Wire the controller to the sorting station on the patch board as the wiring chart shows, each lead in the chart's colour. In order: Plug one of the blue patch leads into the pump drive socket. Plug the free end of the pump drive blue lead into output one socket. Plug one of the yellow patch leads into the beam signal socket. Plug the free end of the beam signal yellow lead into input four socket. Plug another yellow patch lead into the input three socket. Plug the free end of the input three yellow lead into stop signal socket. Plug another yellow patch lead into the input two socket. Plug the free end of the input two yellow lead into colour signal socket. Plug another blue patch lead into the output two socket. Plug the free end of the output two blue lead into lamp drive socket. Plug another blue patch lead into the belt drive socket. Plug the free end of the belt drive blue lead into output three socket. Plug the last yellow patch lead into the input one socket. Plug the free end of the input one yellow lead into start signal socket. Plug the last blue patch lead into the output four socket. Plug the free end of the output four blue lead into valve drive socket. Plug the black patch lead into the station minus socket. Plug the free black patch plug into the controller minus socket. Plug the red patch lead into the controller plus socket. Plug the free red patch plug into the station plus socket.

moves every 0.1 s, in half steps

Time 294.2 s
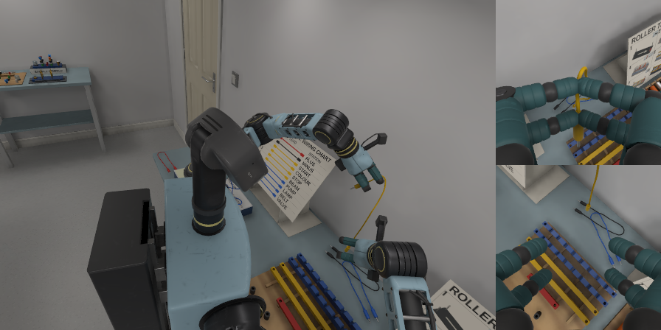C536 R587643350517577562597500474056t519463619i519536619m481536619r481463619e568638250 L597609385574567494492500400000t519505609i519494609m481494608r481507608e519607445

B498498509
B495496521
B492494533
B489493544
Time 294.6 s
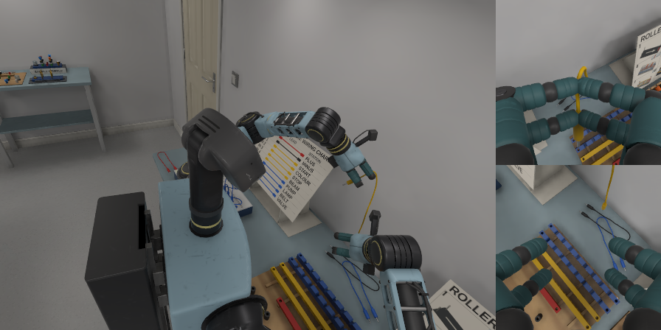C536 R583643356512577563598500481056t519463619i519536619m481536619r481463619e571638253 L592609391574567499499500400000t519505609i519494609m481494608r481507608e511607446

B487491553
B485489562
B484487569
B482486575
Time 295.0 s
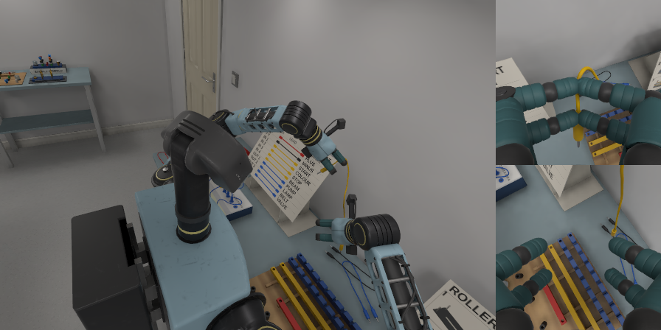C536 R572643369501577564600500500056t519463619i519536619m481536619r481463619e579638265 L574609405573567513518500402000t519505609i519494609m481494608r481507608e487607444

B481486578
B481486580
B481486580
B481486578
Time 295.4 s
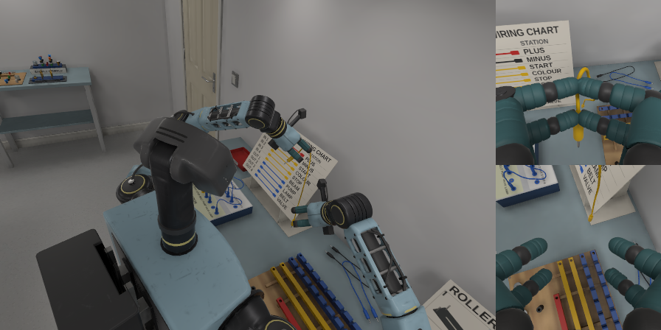C536 R555643383486577562597500523056t519463619i519536619m481536619r481463619e586638283 L548609418568567530540500409000t519505609i519494609m481494608r481507608e455607436

B482486574
B484487569
B486489562
B487491554
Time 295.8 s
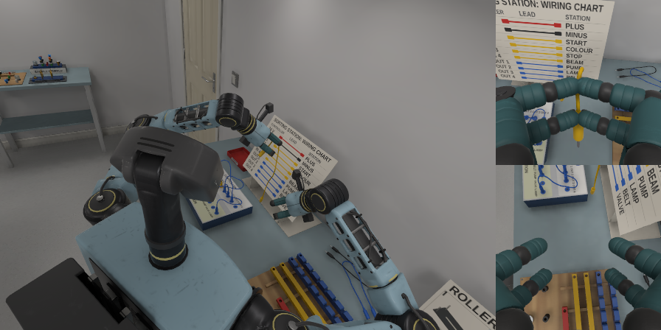C536 R541643389475577559592500540056t519463619i519536619m481536619r481463619e589638299 L528609423562567541556500417000t519505609i519494609m481494608r481507608e429607422

B489492544
B492494533
B495496521
B498499509
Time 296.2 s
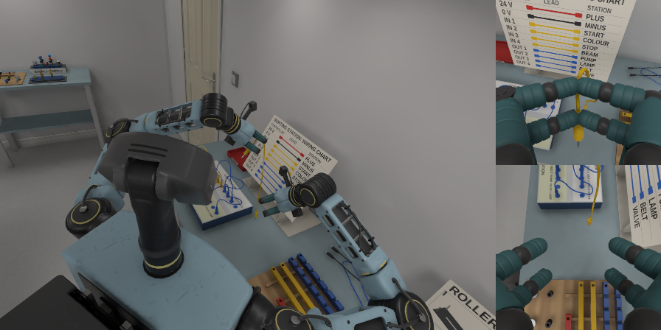C536 R532643392469577556587500549056t519463619i519536619m481536619r481463619e589638308 L515609424557567548564500424000t519505609i519494609m481494608r481507608e418607413

hold
hold
hold
hold
